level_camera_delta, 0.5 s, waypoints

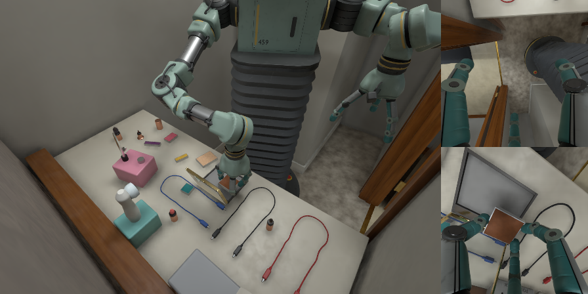R 25 599 453, 0 100 0, 76 1 -65, 48, tips 0 -55 148, 18 11 147, -17 10 146. L 396 392 515, 0 100 0, -97 0 22, 142, tips 0 82 147, 71 -41 147, -71 -41 147. Base. Camera 652, -2 68 73, 100 3 0

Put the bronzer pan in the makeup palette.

R491522495500500500485t500505500i500498500m501497499 L500500500 B500500500
